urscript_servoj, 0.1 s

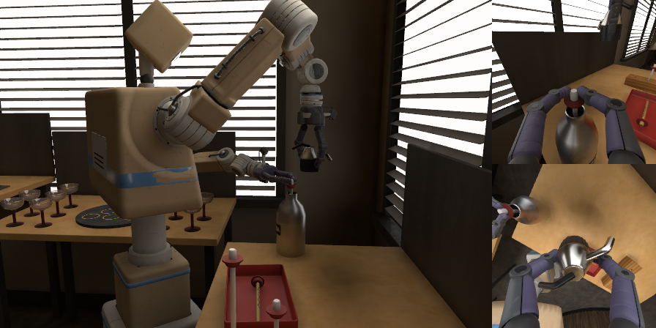R joints 145 27 -131 104 -68 42 -108, 378 -268 1121, 0 0 -100, -7 -100 0, 42, tips 0 -29 146, 0 29 146. L joints 44 16 -52 86 -32 7 132, 446 -98 1028, 21 -97 -8, -98 -21 0, 7, tips 0 12 145, 0 -11 146. Torso joints 523. Base. Camera -296 -1034 1286, 51 84 -17, 85 -52 -1
servoj([2.5363, 0.4722, -2.2800, 1.8216, -1.1897, 0.7407, -1.8861]) # right
rq_move(170) # right
set_thumb([0.000, -0.029, 0.146]) # right
set_index([0.000, 0.029, 0.146]) # right
servoj([0.7653, 0.2720, -0.9159, 1.5093, -0.5619, 0.1203, 2.3044]) # left
rq_move(241) # left
set_thumb([0.000, 0.012, 0.145]) # left
set_index([0.000, -0.011, 0.146]) # left
set_torso([0.523])
set_base([0.000, 0.000, 0.0000])

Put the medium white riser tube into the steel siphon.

servoj([2.5364, 0.4714, -2.2801, 1.8205, -1.1900, 0.7413, -1.8866]) # right
rq_move(201) # right
set_thumb([0.000, -0.002, 0.136]) # right
set_index([0.000, -0.010, 0.129]) # right
servoj([0.7308, 0.2672, -0.9250, 1.4891, -0.5337, 0.1253, 2.2646]) # left
rq_move(255) # left
set_thumb([0.000, 0.002, 0.140]) # left
set_index([0.000, 0.006, 0.138]) # left
set_base([0.000, 0.000, 0.0002])
